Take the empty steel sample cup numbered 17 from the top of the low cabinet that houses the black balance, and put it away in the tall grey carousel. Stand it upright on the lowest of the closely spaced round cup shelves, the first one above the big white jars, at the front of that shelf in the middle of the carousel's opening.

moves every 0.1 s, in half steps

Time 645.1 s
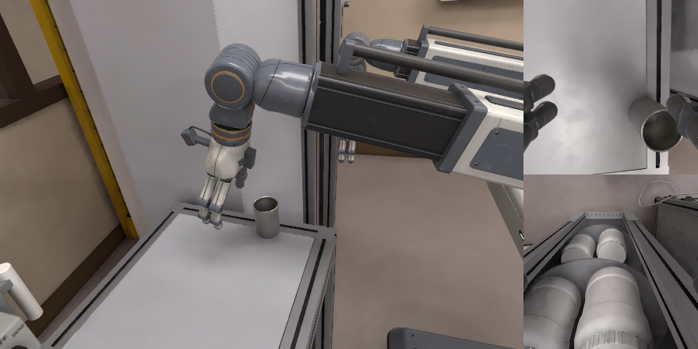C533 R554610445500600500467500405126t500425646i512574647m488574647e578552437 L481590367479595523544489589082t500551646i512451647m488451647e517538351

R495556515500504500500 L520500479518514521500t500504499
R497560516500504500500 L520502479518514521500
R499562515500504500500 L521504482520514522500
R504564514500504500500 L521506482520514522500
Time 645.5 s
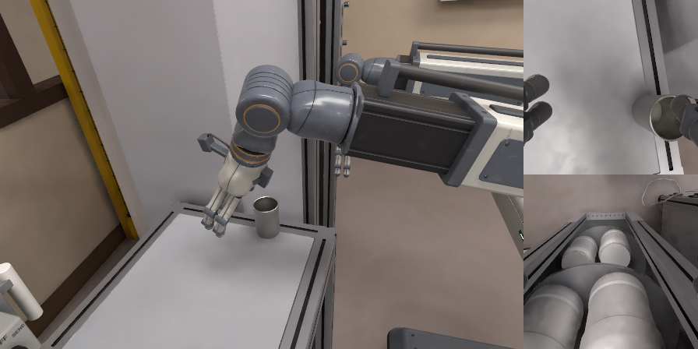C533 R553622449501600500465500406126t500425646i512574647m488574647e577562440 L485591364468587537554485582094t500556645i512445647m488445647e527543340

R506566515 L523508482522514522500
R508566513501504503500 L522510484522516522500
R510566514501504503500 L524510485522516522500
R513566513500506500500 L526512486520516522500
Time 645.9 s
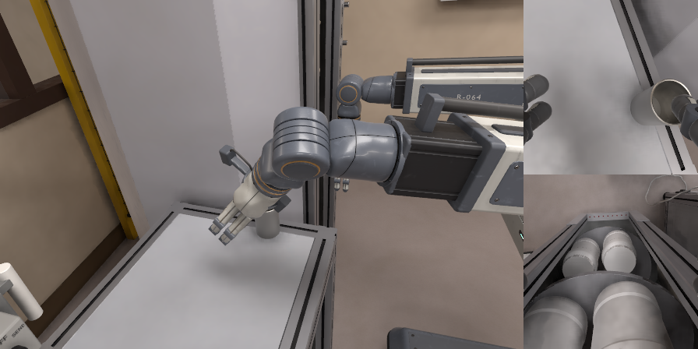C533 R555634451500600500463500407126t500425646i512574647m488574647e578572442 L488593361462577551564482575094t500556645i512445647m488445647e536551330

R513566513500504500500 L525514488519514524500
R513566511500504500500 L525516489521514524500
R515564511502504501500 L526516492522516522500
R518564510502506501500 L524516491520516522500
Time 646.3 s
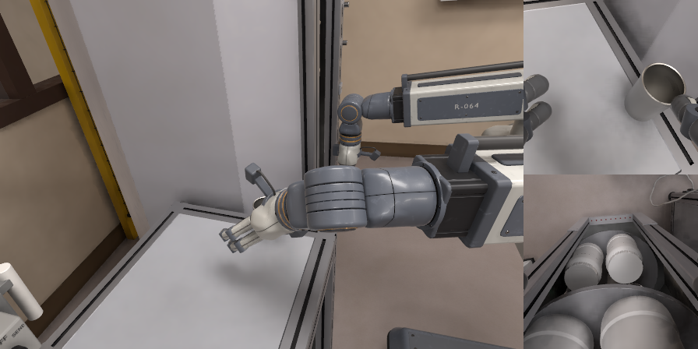C533 R557648453501600500460500408126t500425646i512574647m488574647e579583444 L493596360457562565574483565094t500556645i512445647m488445647e544561322

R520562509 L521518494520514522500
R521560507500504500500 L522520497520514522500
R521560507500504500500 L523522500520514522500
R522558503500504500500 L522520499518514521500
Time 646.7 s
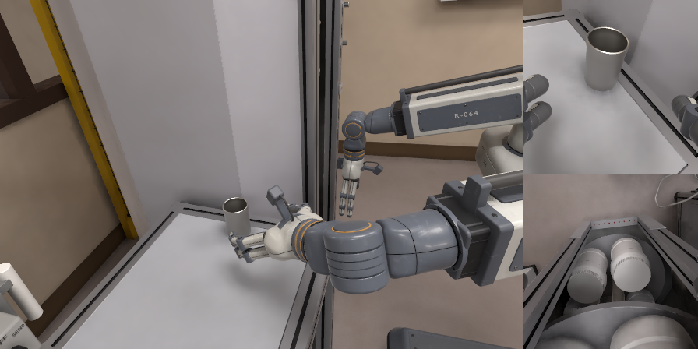C533 R561661455501600500457500410126t500425646i512574647m488574647e582593445 L497600359455545577582487555094t500556645i512445647m488445647e549571316

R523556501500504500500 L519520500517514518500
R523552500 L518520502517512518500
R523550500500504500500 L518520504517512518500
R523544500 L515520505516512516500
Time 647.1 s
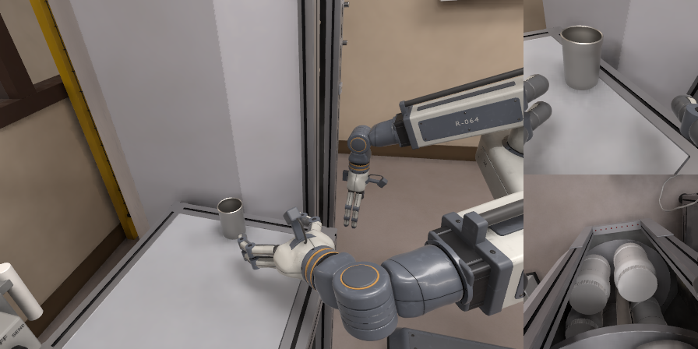C533 R566673455501600500454500411126t500425646i512574647m488574647e586601445 L501604360458528586589493546094t500556645i512445647m488445647e551582313

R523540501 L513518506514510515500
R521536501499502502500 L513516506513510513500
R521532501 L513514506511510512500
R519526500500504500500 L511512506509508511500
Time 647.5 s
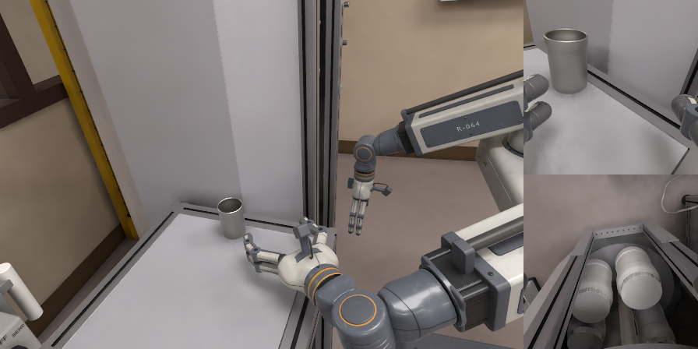C533 R569680455500600499453499411126t500425646i512574647m488574647e589607445 L503607361461518590592497540094t500556645i512445647m488445647e550590311

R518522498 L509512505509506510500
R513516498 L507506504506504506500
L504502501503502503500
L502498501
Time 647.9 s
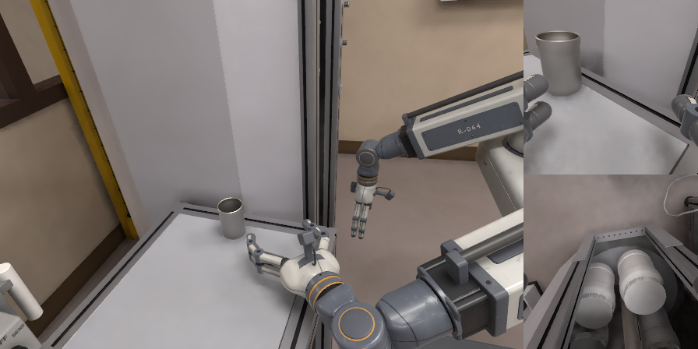C533 R572684455500600500452500412126t500425646i512574647m488574647e591610445 L504609362463512592593500537094t500556645i512445647m488445647e550594311

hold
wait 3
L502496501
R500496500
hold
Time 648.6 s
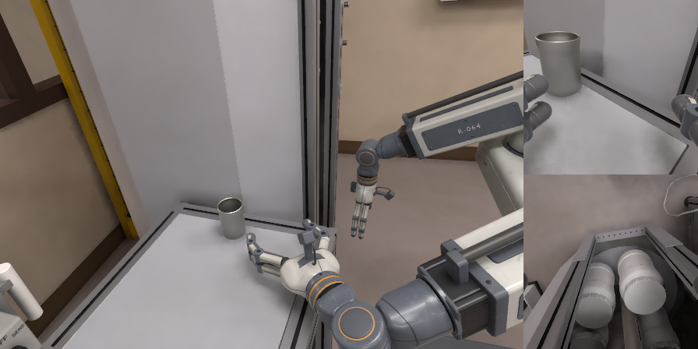C533 R572684455500600500452500412126t500425646i512574647m488574647e591610445 L504609362463512592593500537094t500556645i512445647m488445647e550594311

hold
hold
L496498501
L491498501500498500500
L484498503500494500500
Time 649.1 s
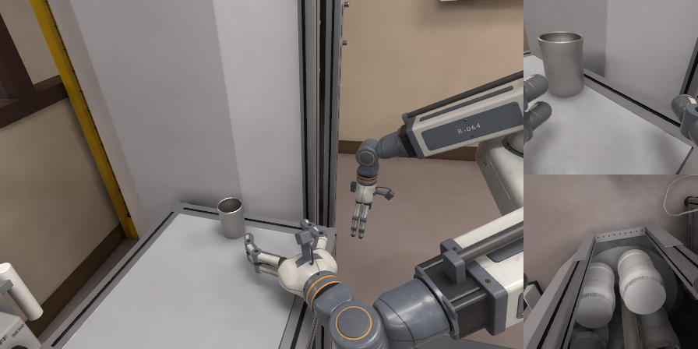C533 R572683455500600500452500412126t500425646i512574647m488574647e591610445 L503609362462512592593500538094t500556645i512445647m488445647e549594311

L479498506500492500500
L474498508500490500500
L471500509500488500500
L470500515500486500500
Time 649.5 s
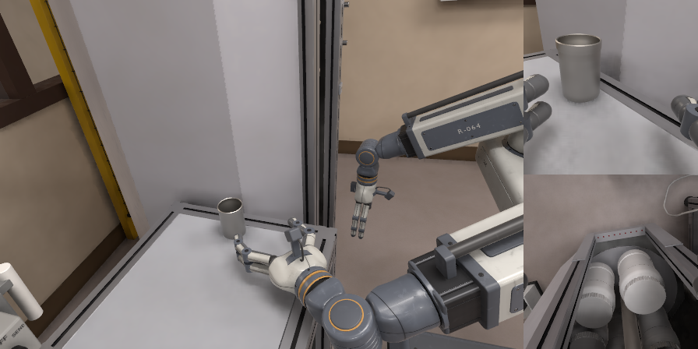C533 R572683455500600500452500412126t500425646i512574647m488574647e591610445 L497609364456512589590500544094t500556645i512445647m488445647e548594314

L468502519500486500500
L467500523500486500500
L466500524500486500500
L465500528500486500500
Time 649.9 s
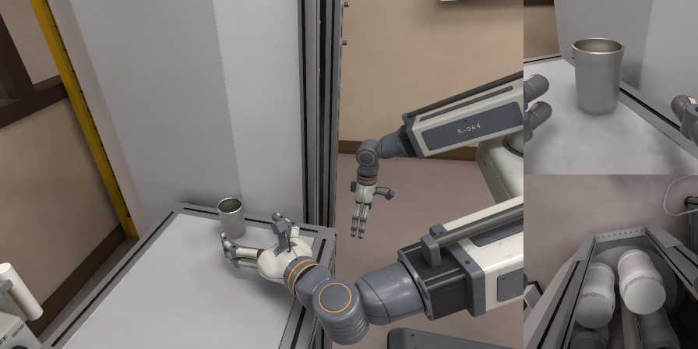C533 R572683455500600500452500412126t500425646i512574647m488574647e591610445 L491610368449512585586500551094t500556645i512445647m488445647e546595319

L466502533500486500500
L468504533500488500500
L471504535
L474502533
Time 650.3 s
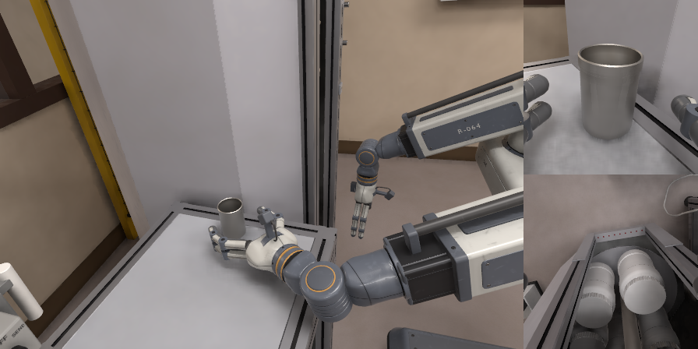C533 R572683455500600500452500412126t500425646i512574647m488574647e591610445 L483611375443512581582500558094t500557645i512445647m488445647e543596326

L475502530499498502500
L482502523
L489502515
L495500509
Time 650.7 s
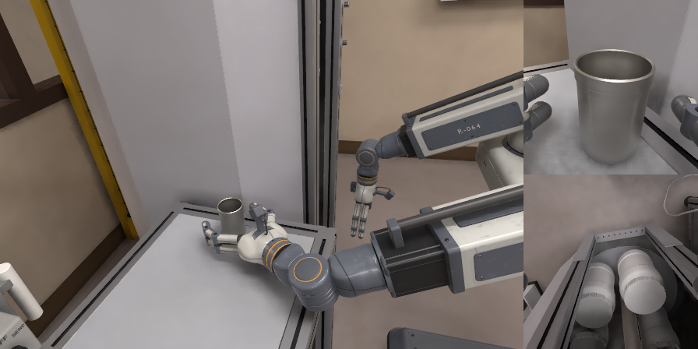C533 R572683455500600500452500412126t500425646i512574647m488574647e591610445 L480612379442512581581500558094t500557645i512445647m488445647e539597330

hold
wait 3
Lt500492500i500504500m500504500
Li500505500m500505500
Li500505500m500505500
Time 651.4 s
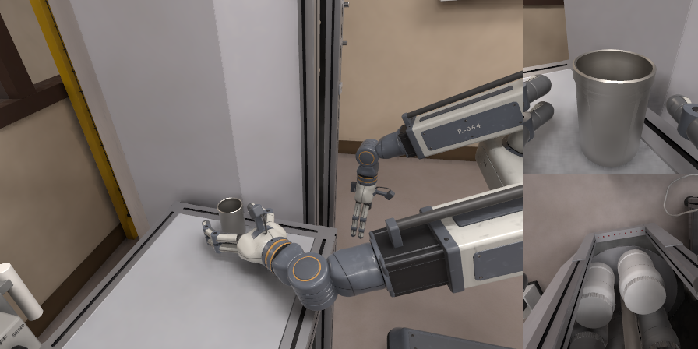C533 R572683455500600500452500412126t500425646i512574647m488574647e591610445 L479612380442512581581500558086t500551645i512448646m488448646e539597330

Lt500499500i500505500m500505500
Li500505500m500505500
Lt500499500i500505500m500505500
Lt500498500i500505500m500505500
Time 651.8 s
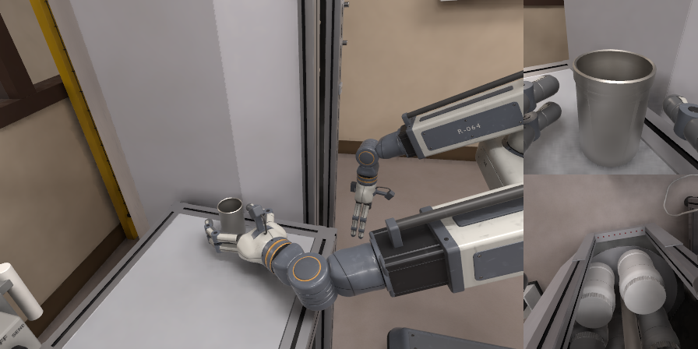C533 R572683455500600500452500412126t500425646i512574647m488574647e591610445 L479612380442512581581500558079t500549645i512454646m488454646e539597330

Lt500497500i500505500m500505500
Lt500496500i500505500m500505500
Li500505500m500505500
Lt500496500i500505500m500505500
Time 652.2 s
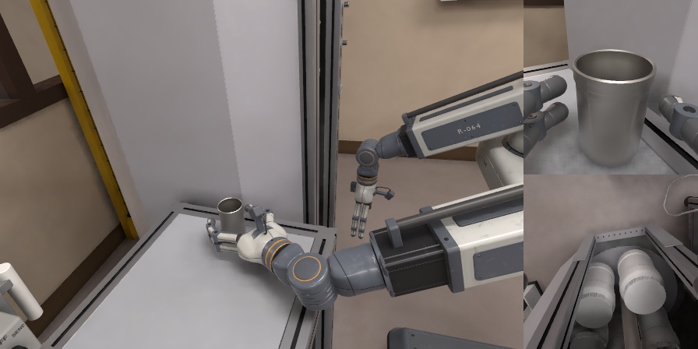C533 R572683455500600500452500412126t500425646i512574647m488574647e591610445 L479612380442512581581500558069t500546645i512459646m488459646e539597330

Lt500495500i500505500m500505500
Lt500495500i500505500m500505500
Lt500495500i500505500m500505500
Lt500495500i500505500m500505500
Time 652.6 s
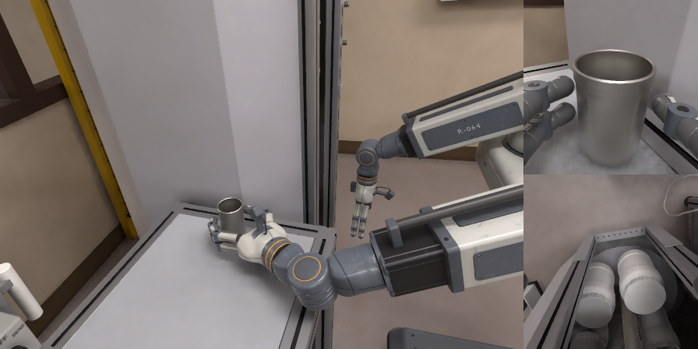C533 R572683455500600500452500412126t500425646i512574647m488574647e591610445 L479612380442512581581500558058t500540645i512465646m488465646e539597330

Lt500495500i500505500m500505500
Lt500495500i500505500m500505500
Lt500495500i500505500m500505500
Lt500495500i500505500m500505500
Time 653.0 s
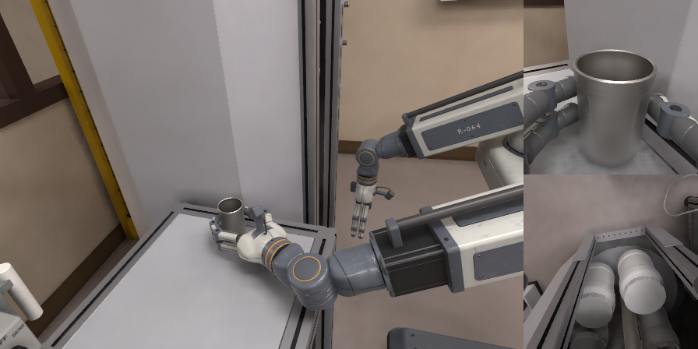C533 R572683455500600500452500412126t500425646i512574647m488574647e591610445 L479612380442512581581500558046t500534645i512471647m488471647e539597330

Lt500499500i500501500m500499500
Lt500494499i500504499m500504499
Lt500488497i500509498m500509498
Lt500483496i500513497m500514497
hold
Lt500483496i500514497m500514497
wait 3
L504484499500502500500
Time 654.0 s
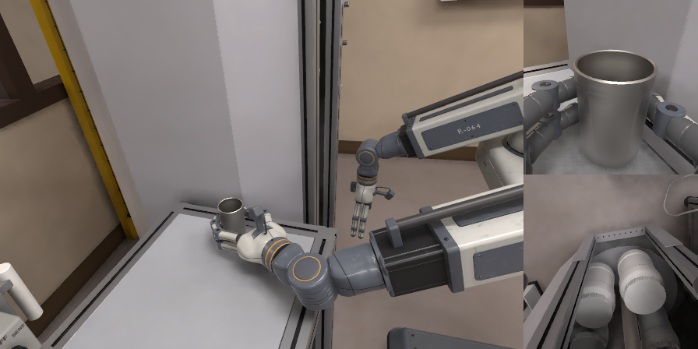C533 R572684455500600500452500412126t500425646i512574647m488574647e591610445 L479612380442512581581500558042t500531645i512472647m488472647e539597330

L507470498
L510450497502506501500
L513436498502508501500
L523424501500514500500
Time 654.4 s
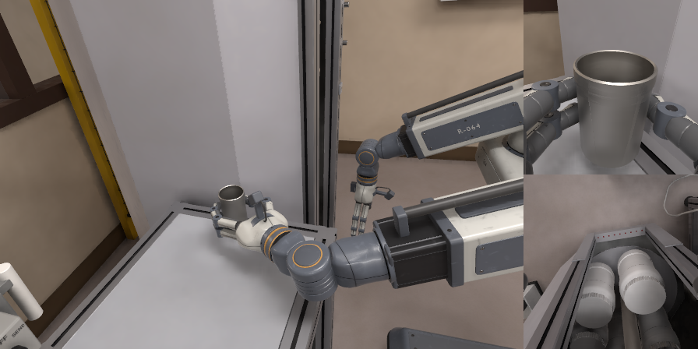C533 R572684455500600500452500412126t500425646i512574647m488574647e591610445 L481602380446512583584500555042t500531645i512472647m488472647e539591329

L534422505500518500500
L545426509500524500500
L553432512500526500500
L558438516500528500500
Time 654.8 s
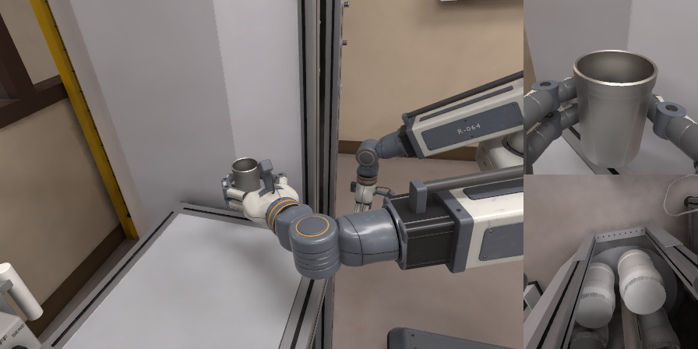C533 R572684455500600500452500412126t500425646i512574647m488574647e591610445 L491588382460513591591500541042t500531645i512473647m488472647e540579327

L562440517502530501500
L563442519502532501500
L563442519502532501500
L561446521500532500500
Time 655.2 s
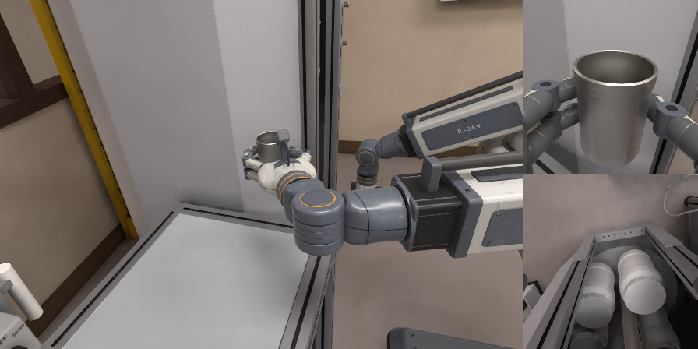C533 R572684455500600500452500412126t500425646i512574647m488574647e591610445 L504577386479512597598500521042t500531645i512473647m488472647e541570327

L559448520500530500500
L556450521500530500500
L557448524502530501500
L557450526502528501500
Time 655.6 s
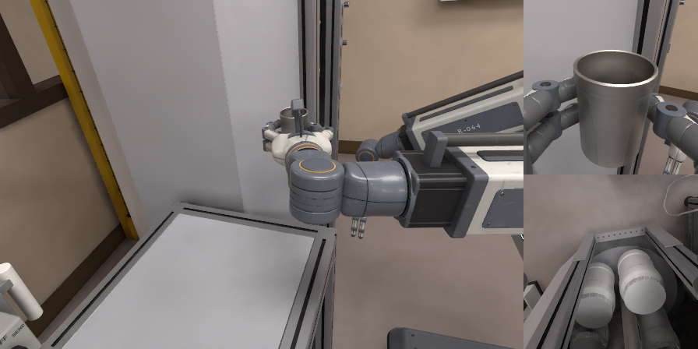C533 R572684455500600500452500412126t500425646i512574647m488574647e591610445 L515567390499512599600500501042t500531645i512473647m488472647e541563329

L558452528502528501500
L561456531500526500500
L565458533500526500500
L572462537500526500500
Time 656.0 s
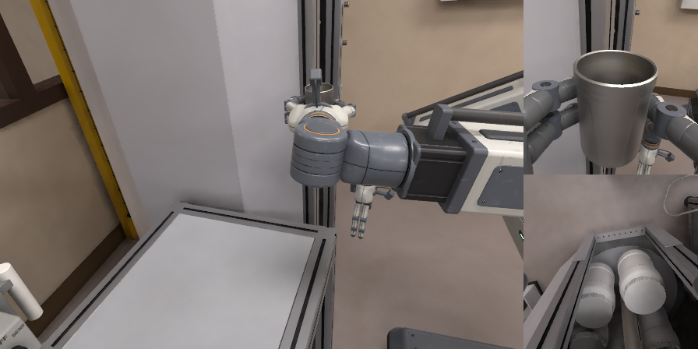C533 R572684455500600500452500412126t500425646i512574647m488574647e591610445 L528559397517512598599500483042t500531645i512473647m488472647e542556334

L575464540502526501500
L577464545500526500500
L579462552500524500500
L581464561500522500500
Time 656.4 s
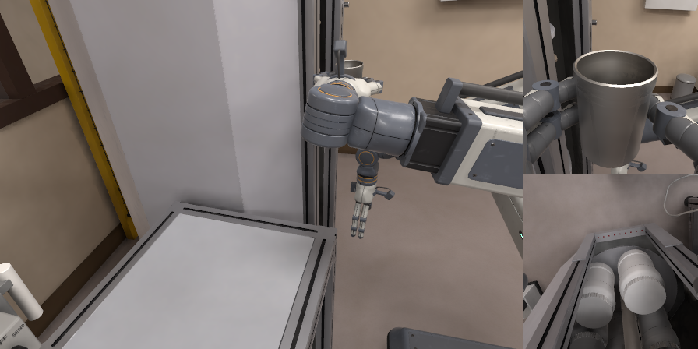C533 R572684455500600500452500412126t500425646i512574647m488574647e591610445 L544552406533513593594500467042t500531645i512473647m488472647e547551343

L577468571503518499500
L571472577503514499500
L564476585
L553482592500500500500
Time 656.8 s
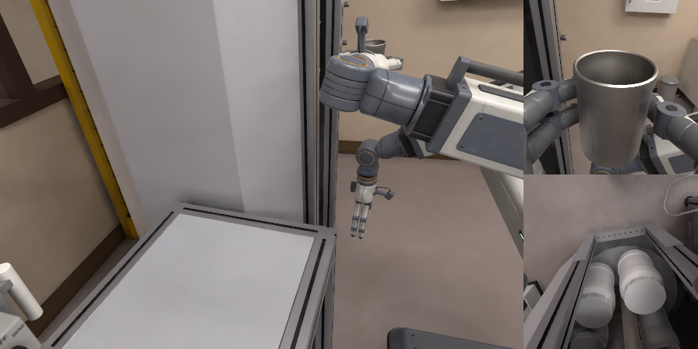C533 R572684455500600500452500412126t500425646i512574647m488574647e591610445 L557548422541512591591500459042t500531645i512473647m488472647e554547357

L539488596500494500500
L526492591500490500500
L515494581500486500500
L507496561500486500500
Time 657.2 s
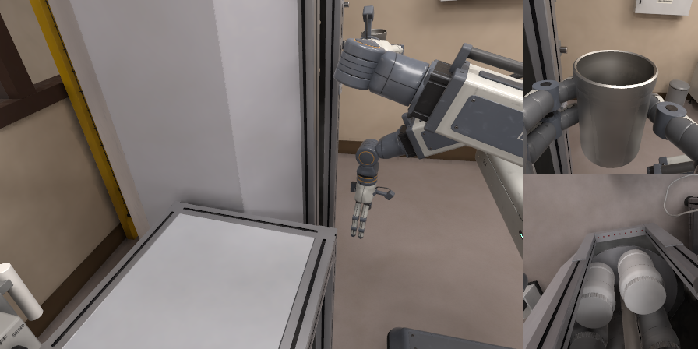C533 R572684455500600500452500412126t500425646i512574647m488574647e591610445 L562546440535512593594500465042t500531645i512473647m488472647e561546370

L503496541500490500500
L500498519502494501500
hold
hold
